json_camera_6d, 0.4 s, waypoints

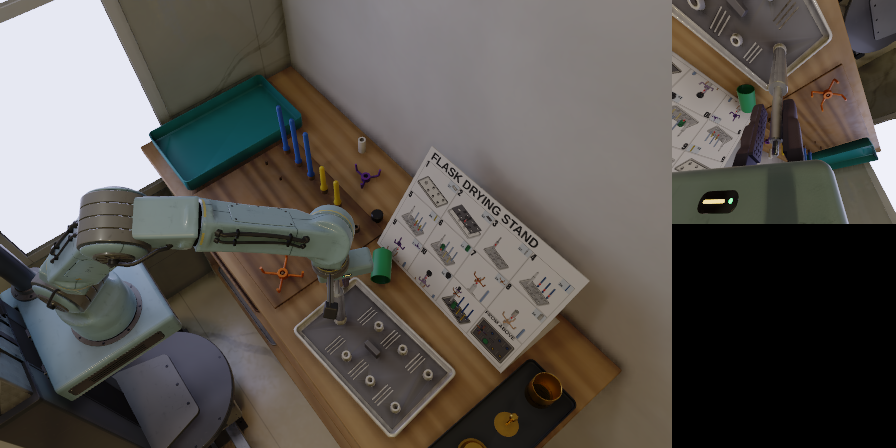R -7 119 1034, 4 52 85, -98 21 -8, 20. Base. Camera 1145, -5 -54 -84
{"arm": {"position": [-0.007, 0.119, 1.034], "rotation": [0.219, 0.828, -0.515, -0.975, 0.206, -0.083], "gripper": 0.020}, "base": [0.000, 0.000, 0.000]}

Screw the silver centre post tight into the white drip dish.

{"arm": {"position": [-0.002, 0.122, 1.032], "rotation": [0.844, 0.440, -0.308, -0.536, 0.726, -0.430], "gripper": 0.020}, "base": [0.000, 0.000, 0.000]}
